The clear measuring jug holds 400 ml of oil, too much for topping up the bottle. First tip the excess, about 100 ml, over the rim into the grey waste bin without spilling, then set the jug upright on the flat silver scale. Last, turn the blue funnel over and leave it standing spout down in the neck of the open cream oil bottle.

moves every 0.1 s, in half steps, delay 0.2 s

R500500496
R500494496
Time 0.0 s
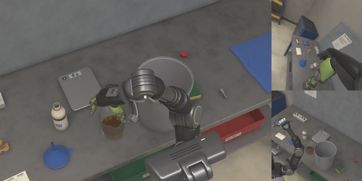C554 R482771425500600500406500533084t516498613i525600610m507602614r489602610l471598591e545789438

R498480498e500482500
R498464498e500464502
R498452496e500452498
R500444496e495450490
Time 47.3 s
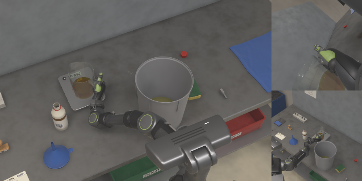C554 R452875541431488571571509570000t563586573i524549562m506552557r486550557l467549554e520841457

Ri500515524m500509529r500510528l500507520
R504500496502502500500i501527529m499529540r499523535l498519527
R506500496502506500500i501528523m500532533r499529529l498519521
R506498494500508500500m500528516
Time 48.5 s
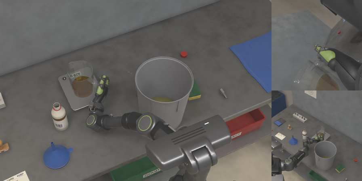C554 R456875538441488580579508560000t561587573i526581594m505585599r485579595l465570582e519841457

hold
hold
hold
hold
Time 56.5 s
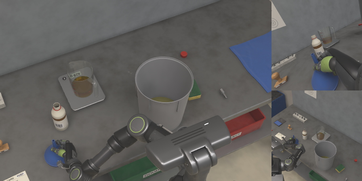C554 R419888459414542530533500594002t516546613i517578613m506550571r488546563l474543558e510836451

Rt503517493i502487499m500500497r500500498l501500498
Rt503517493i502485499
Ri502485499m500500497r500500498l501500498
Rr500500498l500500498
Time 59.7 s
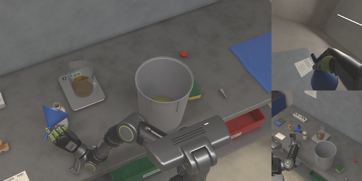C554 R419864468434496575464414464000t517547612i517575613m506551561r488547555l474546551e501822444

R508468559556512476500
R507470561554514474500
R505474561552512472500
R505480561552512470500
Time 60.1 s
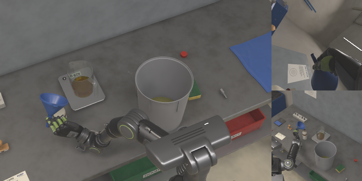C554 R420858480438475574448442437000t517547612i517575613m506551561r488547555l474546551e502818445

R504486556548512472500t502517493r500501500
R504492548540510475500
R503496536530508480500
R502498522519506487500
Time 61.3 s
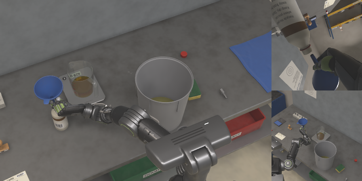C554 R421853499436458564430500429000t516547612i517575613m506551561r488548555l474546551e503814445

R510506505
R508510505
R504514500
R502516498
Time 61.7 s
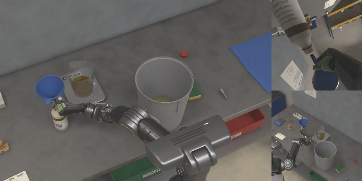C554 R422854500436458564429500429000t516547612i517575613m506551561r488548555l474546551e504815446

R502518496
R502518496
R502522496
R500526498
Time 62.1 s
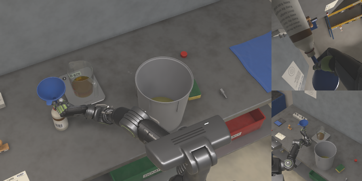C554 R423858501436458564430500429000t516547612i517575613m506551561r488548555l474546551e504819447

R500526498
R500522496
R500514496
Rt505517493
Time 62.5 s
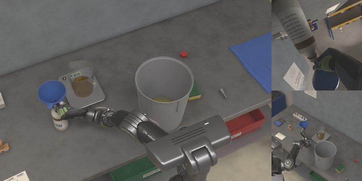C554 R423863501436458564430500429000t516547612i517575613m506551561r488548555l474546551e504824447

R502502498
hold
hold
hold
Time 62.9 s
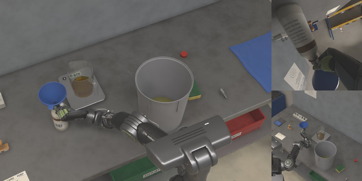C554 R423865501436458564430500429000t517547612i517575613m506551561r488548555l474546551e504826447

Rt501509497i500494500
Rt499500500i500501500
Rt500499500
Rt501499500i500502500
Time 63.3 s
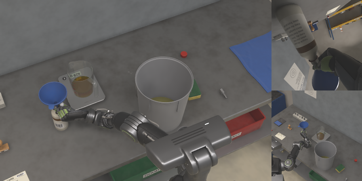C554 R423865501436458564430500429000t517546613i517575613m506551561r488548555l474546551e504826447

Rt501499500i500502500
Rt501498500i500503500
Rt500486500i499508499m500499504r500499502l500499503
Rt500479500i499514498m500500503r500498503
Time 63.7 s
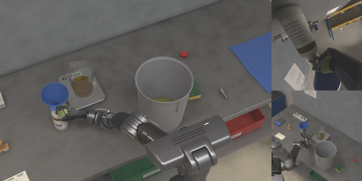C554 R423866501436458564429500429004t517544613i517577613m506551561r488548555l474546551e504826447

Rt499474500i499518496m500500506r500499506l500499505
Rt499474500i500517496
Ri500509498m500500506r500500503
Ri500504499r500500503l500499503
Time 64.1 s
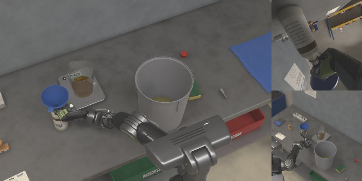C554 R423866501436458564429500429027t517527613i516589612m507550564r488546559l474545554e504826447

Ri500499500
Ri500497501
Ri500496501
Ri500496501
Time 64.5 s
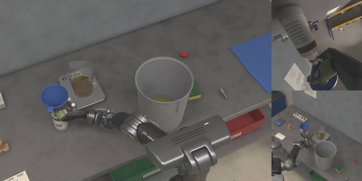C554 R423866501436458564429500429048t516509613i517597610m506550570r488546563l474544558e504826447

Ri500496501
hold
hold
hold
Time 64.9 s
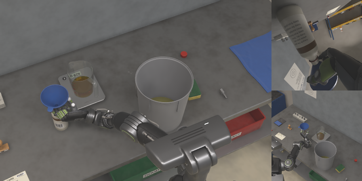C554 R423866501436458564429500429046t516509613i517592611m506550570r488546563l474543558e504826447

R502498494
R507496490
R515496483
R526496474
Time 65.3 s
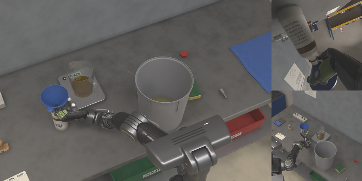C554 R423866500436458564429500429046t516509613i517591612m507550570r488546563l474543558e504826447

R535494464
R541490457
R546480451e502448496
R550468446e505438492
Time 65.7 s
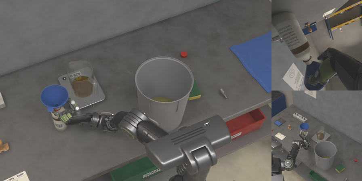C554 R428865495436458564429500429046t516509613i517591612m507550570r488546563l474543558e503820446

R550460446e507434488
R548458449
R539462459
R526472472
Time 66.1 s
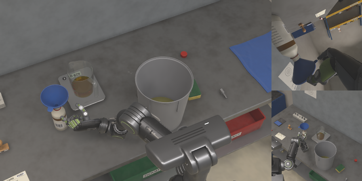C554 R438859485436458564429500429046t516509613i517591612m507550570r488546563l474543558e504808444

R513484487
R506494494
hold
hold
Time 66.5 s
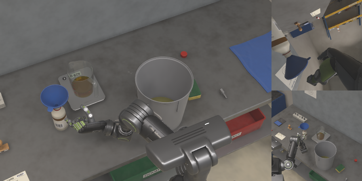C554 R443855480436458564429500429046t516509613i517591612m507550570r488546563l474543558e505800442

hold
hold
hold
R500498498
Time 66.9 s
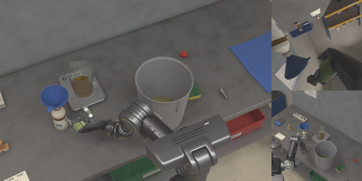C554 R443855480436458564429500429046t516509613i517591612m507550570r488546563l474543558e505800442

hold
hold
hold
hold
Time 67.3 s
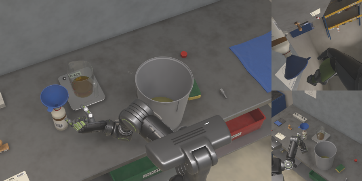C554 R443855480436458564429500429046t516509613i517591612m507550570r488546563l474543558e505800442

done
